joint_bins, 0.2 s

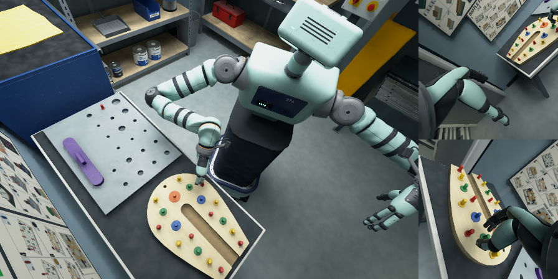R joints 48 60 -39 137 69 -106 98, 465 -174 90, 4 -1 -100, 99 13 4, 28, tips 13 19 104, 18 59 105, 4 59 105. L joints 50 80 8 119 131 -118 61, 459 306 322, 0 0 -100, -91 42 0, 81, tips 13 10 103, 18 -89 104, 3 -90 105. Torso joints 154. Base. Camera 743 -134 794, -54 -8 -84, -34 93 13

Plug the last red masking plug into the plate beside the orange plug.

106 159 149 139 132 148 123 89 128 128 128 128 128 128 128 128 128 128 128 128 128 128 128 128 255 128 128 128 128 128 128 128 128 128 128 128 128 128
